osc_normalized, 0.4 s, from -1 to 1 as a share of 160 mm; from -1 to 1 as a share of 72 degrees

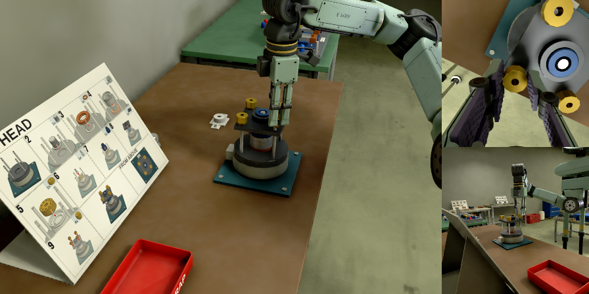R 604 -106 190, 0 0 -100, 50 -87 0, 26. Base. Camera 451 713 643, 28 -79 -55, -95 -32 -1

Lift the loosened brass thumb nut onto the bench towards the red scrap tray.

[0.024, 0.094, 0.134, 0.000, 0.003, -0.099, 0.70, 0.000, 0.000, 0.000]
